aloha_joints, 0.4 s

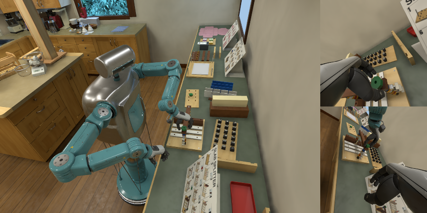R joints 65 94 -62 132 96 -50 -9, 358 -310 1074, 0 0 -100, 71 70 0, 33, tips 15 23 124, 22 70 125, 4 71 125. L joints 107 -1 -108 99 69 -90 126, 448 -26 1042, -1 -1 -100, -91 -42 1, 50, tips 15 -15 125, 21 -80 126, 4 -80 125. Torso joints 371. Base. Camera 582 -832 1893, -25 73 -63, 96 25 -9
[1.868, -0.009, -1.889, 1.720, 1.208, -1.579, 2.193, 0.52, 0.015, -0.015, 0.125, 0.021, -0.080, 0.126, 0.004, -0.080, 0.125, 1.132, 1.648, -1.080, 2.303, 1.669, -0.880, -0.149, 0.34, 0.015, 0.023, 0.124, 0.022, 0.070, 0.125, 0.004, 0.071, 0.125, 0.371, 0.000, 0.000, 0.000]

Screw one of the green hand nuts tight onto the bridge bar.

[1.683, -0.227, -1.731, 1.197, 1.393, -2.012, 2.666, 0.52, 0.015, -0.014, 0.125, 0.021, -0.080, 0.126, 0.004, -0.080, 0.125, 1.135, 1.650, -1.077, 2.305, 1.676, -0.883, -0.150, 0.34, 0.015, 0.023, 0.124, 0.022, 0.070, 0.126, 0.004, 0.071, 0.125, 0.369, 0.000, 0.000, 0.000]
